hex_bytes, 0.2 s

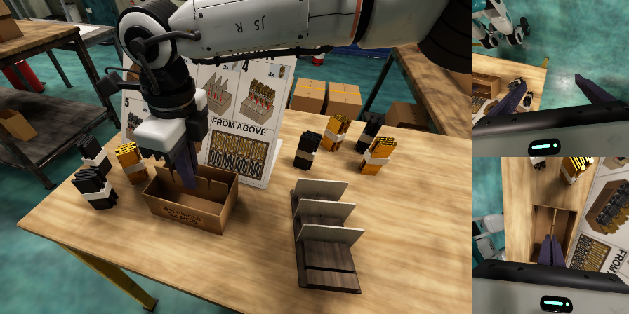R -88 332 267, 0 100 0, 31 0 95, 2. L -477 159 200, 0 100 0, -100 0 -5, 128. Base. Head -3 45. Camera 415, 0 71 71, 100 0 0

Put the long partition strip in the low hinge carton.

802804891800800800FFC800800800800800800000800800800800800
